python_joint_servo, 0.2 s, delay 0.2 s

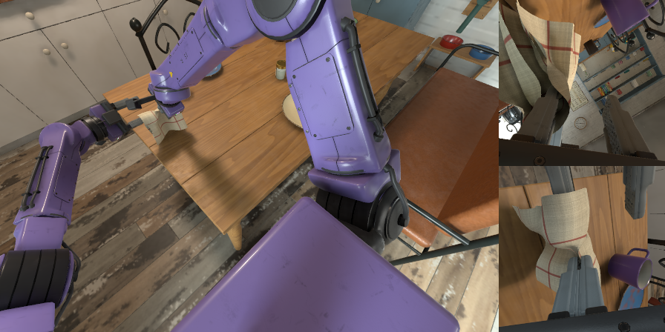R joints 143 8 13 99 94 17 -17, 658 -203 895, 67 0 -74, 74 0 67, 2. L joints 73 -9 128 22 -39 -63 -110, 694 -144 903, 18 -96 -21, 74 0 67, 51. Torso joints 632. Camera 101 -49 1334, 39 -38 -84, -69 -72 0
right.servo_j([2.491, 0.137, 0.226, 1.729, 1.637, 0.290, -0.305])
right.gripper.move(0.002)
left.servo_j([1.268, -0.149, 2.232, 0.384, -0.683, -1.108, -1.922])
left.gripper.move(0.051)
torso.move(0.632)

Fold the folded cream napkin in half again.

right.servo_j([2.487, 0.125, 0.213, 1.732, 1.618, 0.271, -0.267])
right.gripper.move(0.004)
left.servo_j([1.251, -0.042, 2.070, 0.581, -0.602, -1.002, -1.879])
